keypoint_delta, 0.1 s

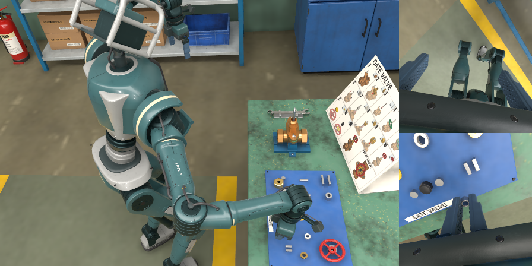R 144 1143 634, -18 98 6, -30 0 -95, 12. L -165 909 1329, 0 100 0, 53 0 -85, 110. Base. Camera 1196, -7 72 69, 100 9 0

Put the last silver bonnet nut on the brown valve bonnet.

R510483537493500483505500505 L500500500 B500500500
